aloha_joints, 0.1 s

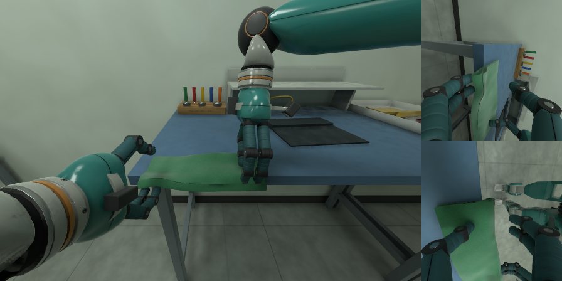R joints 81 38 -71 86 97 -91 -117, 422 -71 880, -30 5 -95, -95 -1 30, 60, tips 0 -39 145, 12 38 147, -12 38 146. L joints 96 37 -128 138 1 -100 -37, 405 117 881, 88 -9 -47, 47 0 88, 60, tips 0 39 146, 12 -38 146, -12 -38 147. Torso joints 479. Base. Head 0 29. Camera 199 0 1061, 88 0 -48, 0 -100 0
[1.681, 0.640, -2.238, 2.404, 0.016, -1.747, -0.640, 0.47, 0.000, 0.039, 0.146, 0.012, -0.038, 0.146, -0.012, -0.038, 0.147, 1.418, 0.668, -1.238, 1.500, 1.693, -1.592, -2.038, 0.47, 0.000, -0.039, 0.145, 0.012, 0.038, 0.147, -0.012, 0.038, 0.146, 0.479, 0.000, 0.000, 0.000, 0.000, 0.498]

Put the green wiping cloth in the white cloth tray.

[1.682, 0.640, -2.238, 2.403, 0.016, -1.747, -0.640, 0.48, 0.000, 0.039, 0.146, 0.012, -0.038, 0.146, -0.012, -0.038, 0.147, 1.416, 0.665, -1.239, 1.494, 1.697, -1.594, -2.042, 0.49, 0.000, -0.041, 0.145, 0.012, 0.038, 0.147, -0.012, 0.038, 0.146, 0.479, 0.000, 0.000, 0.000, 0.000, 0.497]
